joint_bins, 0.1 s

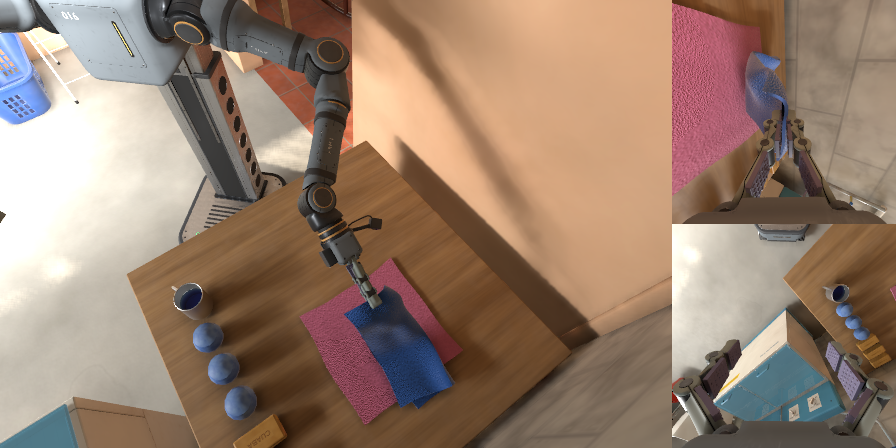R joints 110 -23 2 8 -111 25, 606 28 1196, 0 0 -100, 0 100 0, 106. L joints -13 73 88 12 -42 -12, 537 680 931, 63 61 -49, 35 34 87, 4. Torso joints 695. Camera 805 692 1701, -48 -13 -87, -19 98 -5

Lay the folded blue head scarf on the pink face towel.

128 128 128 128 128 128 255 117 132 133 124 127 141 0 128
